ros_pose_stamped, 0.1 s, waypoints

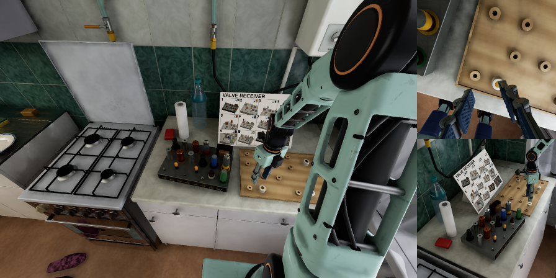R 420 -34 110, 0 1 -100, 54 -84 -1, 45. Base. Camera 2 143 713, 72 7 -69, 10 -100 0
pose: {position: {x: 0.4199, y: -0.0342, z: 0.1097}, orientation: {x: -0.960, y: -0.280, z: 0.000, w: 0.006}}
gripper: {position: 0.0454}
base: {forward: 0.0000, left: 0.0000, turn_left: 0.000}

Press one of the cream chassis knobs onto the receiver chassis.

pose: {position: {x: 0.4161, y: -0.0603, z: 0.0682}, orientation: {x: -0.949, y: -0.315, z: 0.000, w: 0.000}}
base: {forward: -0.0006, left: -0.0001, turn_left: 0.000}
